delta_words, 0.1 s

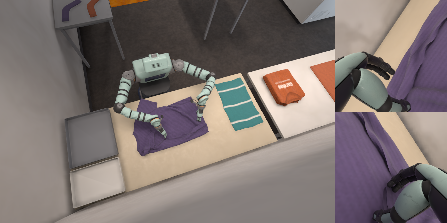R -5 1408 303, 0 100 0, 61 0 -79, 46, tips 12 10 104, 18 69 105, 3 69 105. L 287 1287 423, 0 100 0, -4 0 100, 52, tips 12 -7 105, 18 -72 105, 3 -72 105. Base. Camera 1430, 2 94 34, 100 -3 0

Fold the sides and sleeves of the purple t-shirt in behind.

R right 13 away 10 tipaway 0 close 1t500499500i500499500m500499500 L right 0 open 1t500500500i500500500m500500500
